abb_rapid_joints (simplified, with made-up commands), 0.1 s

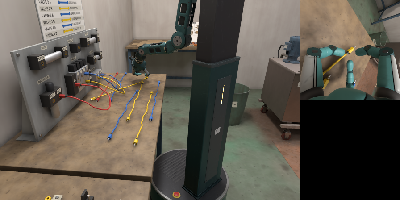R joints -17 0 81 -10 -43 128, 470 4 843, 34 -57 -75, -55 -77 33, 32, tips 0 -24 136, 21 12 137, -21 12 137. Torso joints 826. Base. Camera -690 864 1290, 71 -56 -42, -62 -78 -2
MoveAbsJ [-16.5,-0.4,80.6,-9.9,-43.1,127.9], v10, fine, tool0;
g_MoveTo 31.6;
Set_thumb [0.0,-23.9,136.4];
Set_index [21.1,12.2,136.9];
Set_middle [-20.9,12.1,136.9];
Set_torso [825.9];
Set_base [0.0,0.0,0.0];

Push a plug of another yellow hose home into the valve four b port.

MoveAbsJ [-14.4,1.0,76.7,-12.8,-41.2,132.5], v200, fine, tool0;
g_MoveTo 31.8;
Set_thumb [0.0,-24.0,137.2];
Set_index [20.5,12.1,137.0];
Set_middle [-20.4,11.6,136.7];
Set_base [-0.1,0.0,0.0];
